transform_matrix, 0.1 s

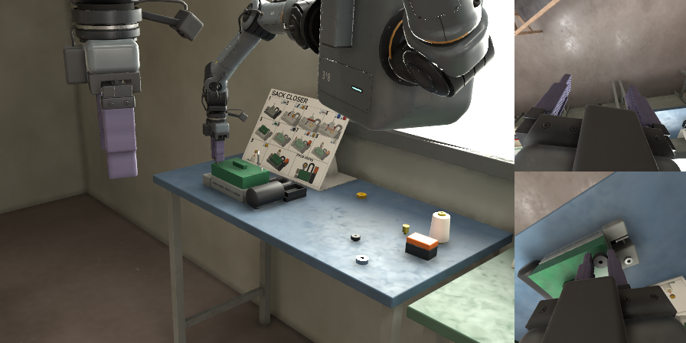R 130 -821 936, 0 0 -100, 10 -100 0, 25. L 541 374 1353, 0 0 -100, 0 -100 0, 94. Base. Camera 587 1011 1550, -29 -90 -33, -95 31 1
right matrix: 0.995 0.100 0.004 0.130 0.100 -0.995 0.001 -0.821 0.004 -0.001 -1.000 0.936; gripper: 0.025
left matrix: 1.000 0.000 0.000 0.541 0.000 -1.000 0.000 0.374 0.000 0.000 -1.000 1.353; gripper: 0.094
base: 0.000 0.000 0.000

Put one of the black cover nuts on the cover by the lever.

right matrix: 0.995 0.101 0.002 0.130 0.101 -0.995 0.003 -0.821 0.002 -0.002 -1.000 0.930; gripper: 0.000
left matrix: 1.000 0.000 0.000 0.540 0.000 -1.000 0.000 0.374 0.000 0.000 -1.000 1.353
